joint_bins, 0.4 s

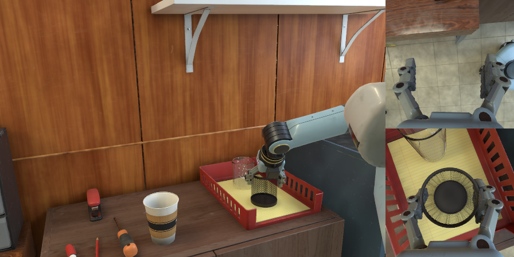R joints -24 66 107 21 -70 -87, 347 -623 71, 26 -55 -79, -90 -44 1, 79. L joints 31 17 87 35 -98 133, 578 281 141, 30 -32 -90, -78 -62 -4, 104. Torso joints 499. Camera 155 296 489, 41 -88 -25, -91 -42 -3

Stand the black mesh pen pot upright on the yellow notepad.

127 129 129 128 128 129 243 128 128 128 128 128 128 255 128
